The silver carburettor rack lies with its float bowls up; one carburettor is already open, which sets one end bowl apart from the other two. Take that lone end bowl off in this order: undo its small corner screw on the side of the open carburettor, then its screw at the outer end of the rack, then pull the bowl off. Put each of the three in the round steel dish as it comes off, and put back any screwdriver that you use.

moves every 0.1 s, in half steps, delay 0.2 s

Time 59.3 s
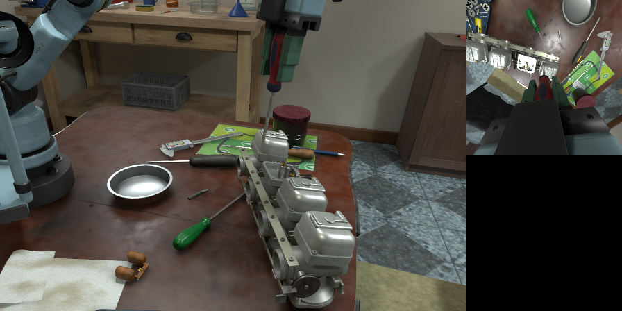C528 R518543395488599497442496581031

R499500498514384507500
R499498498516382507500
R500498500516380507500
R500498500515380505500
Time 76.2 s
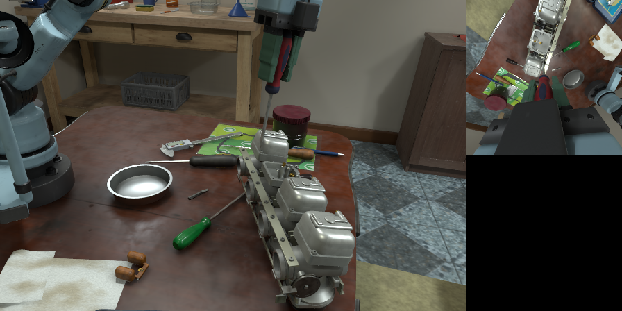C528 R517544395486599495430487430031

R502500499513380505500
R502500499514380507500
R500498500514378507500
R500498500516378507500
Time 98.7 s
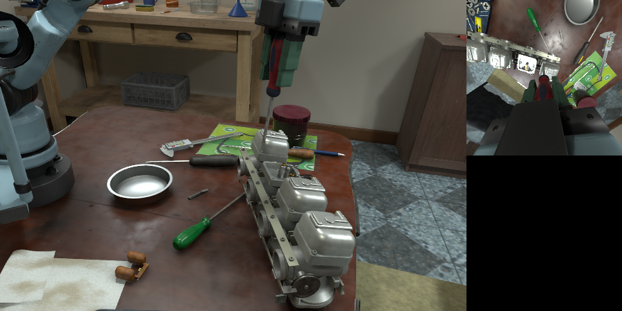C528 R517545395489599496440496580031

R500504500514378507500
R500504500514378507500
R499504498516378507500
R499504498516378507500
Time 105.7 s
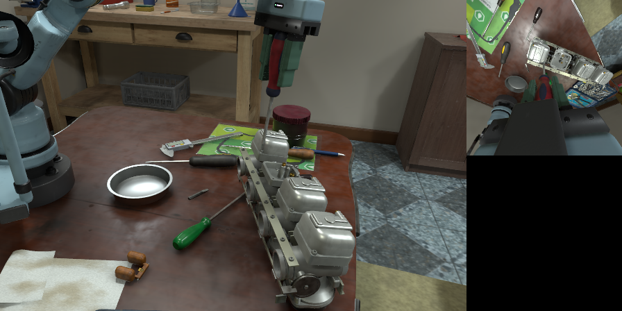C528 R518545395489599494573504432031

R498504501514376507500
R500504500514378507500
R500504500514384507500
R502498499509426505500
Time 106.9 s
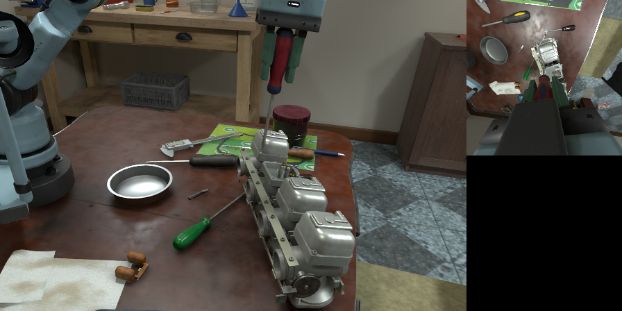C528 R518543395489599494599511493031

R499500498487622495500
R500500500485620495500
R498500501485622495500
R498500501487622495500
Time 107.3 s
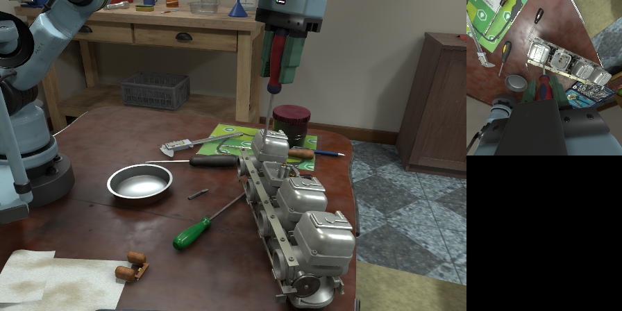C528 R518543395488599495559503420031

R500500500487622495500
R500498500487620495500
R500498500485622495500
R500500500484622493500
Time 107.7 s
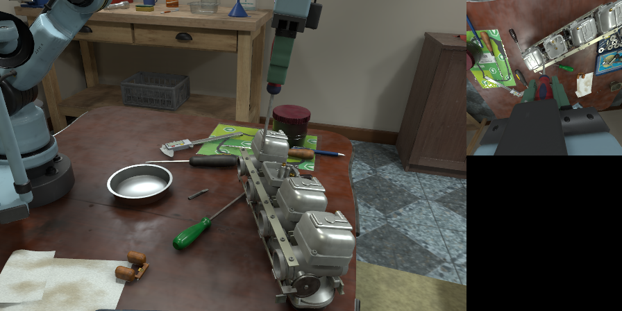C528 R518543395487599496478493403031

R500500500486622493500
R500500500486620493500
R500498500487622495500
R500498500487622495500
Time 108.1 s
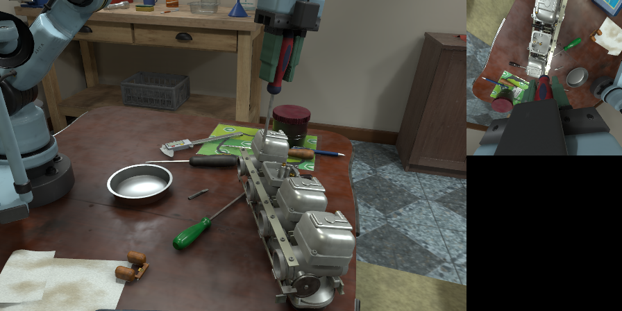C528 R518543395488599496412488455031

R500500500487622495500
R500500500487620495500
R500500500487614495500
R500500500490574497500
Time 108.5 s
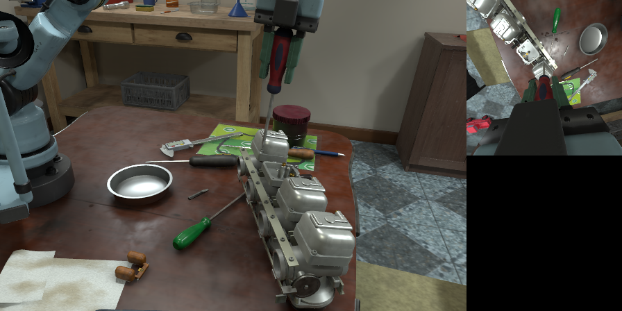C528 R518543395489599497408491539031

hold
hold
R500498500500500500500
hold
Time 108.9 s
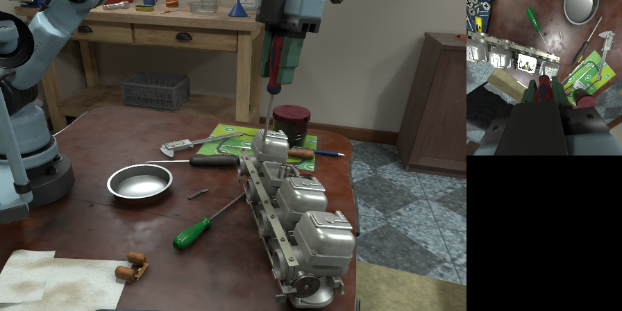C528 R518543395489599496442497581031

hold
R500508500
R498514501502492499500
R498510501504454500500
R500504500510410503500
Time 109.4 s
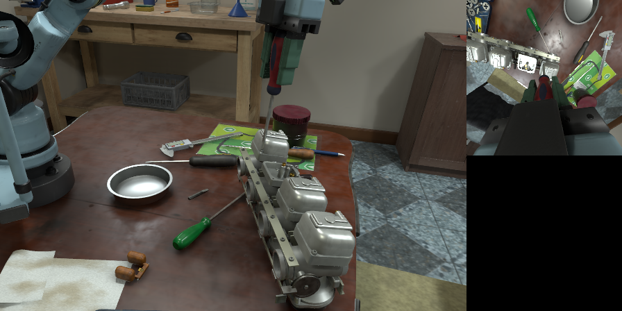C528 R518544395489599496441497581031

R500504500513384505500
R502504499516376507500
R502504499513378505500
R500504500513378505500
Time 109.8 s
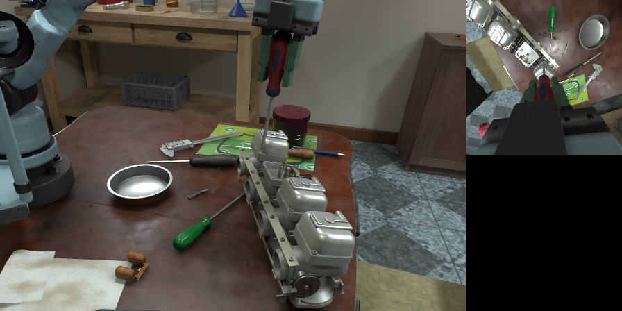C528 R517545395489599496405491530031

R500504500515376505500
R502504499515376505500
R502504499515378505500
R501504502513378505500
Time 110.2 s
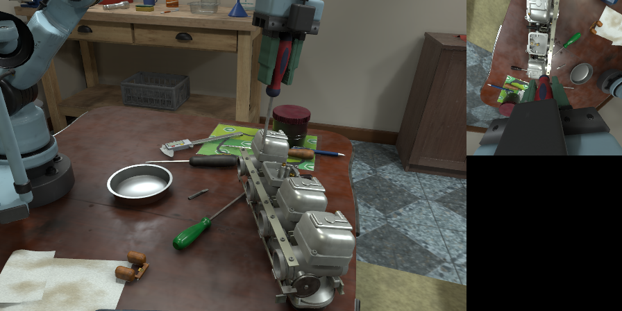C528 R517545395488599496416488447031

R501504502513376505500
R501504502515376505500
R502504499516378507500
R502504499516376507500
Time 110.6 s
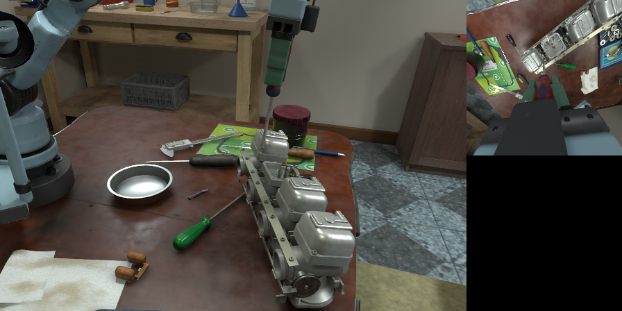C528 R517545395488599495486493401031

R501504502515376505500
R501504502513376505500
R501504502513378505500
R500504500516378507500
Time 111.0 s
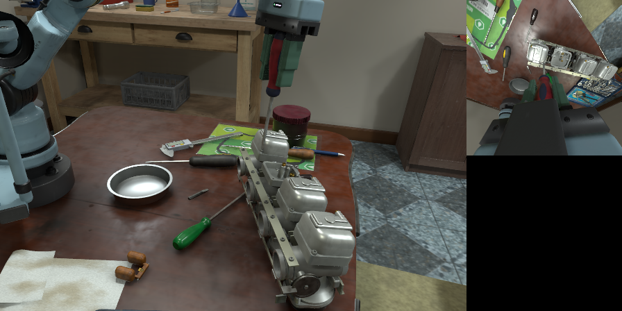C528 R517545395489599495566503425031

R500504500516376507500
R500504500513376505500
R501504502513376505500
R500504500513386505500
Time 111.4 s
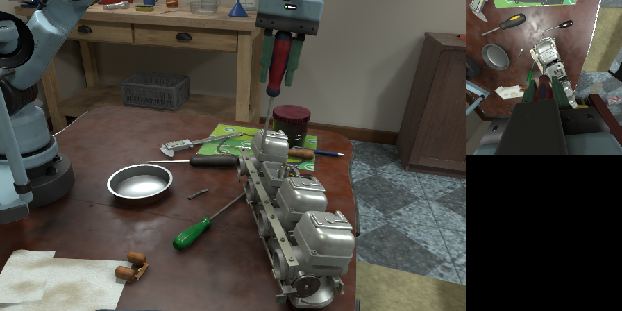C528 R518545395489599495599511502031

R503498501508426503500
R503490501503478501500
R503490501496540500500
R500494500491590495500
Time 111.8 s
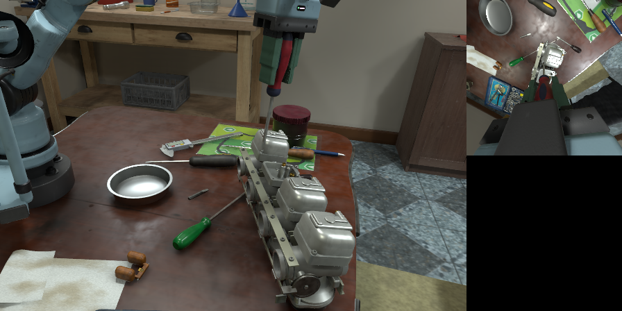C528 R518544395490599495578511562031

R500500500487616495500
R500500500487620495500
R500500500487620495500
R500498500487622495500
